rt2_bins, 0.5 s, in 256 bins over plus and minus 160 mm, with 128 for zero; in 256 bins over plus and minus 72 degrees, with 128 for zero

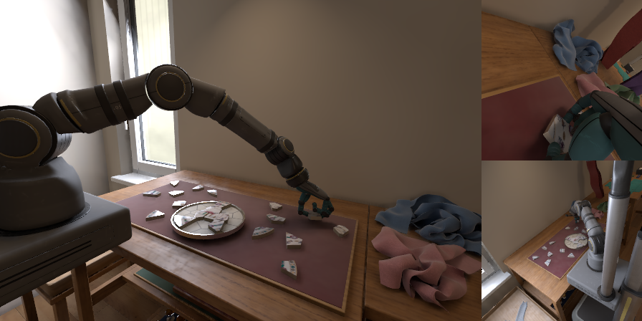R 507 -427 804, 0 0 -100, 27 -96 0, 17, tips 14 18 90, 14 60 91, 5 37 56. Base. Camera -101 -534 1096, 85 49 -22, 50 -87 1

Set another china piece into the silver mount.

0 128 128 133 128 128 128 248 128 128 128 128 127 128 128 128 126 128 128 128
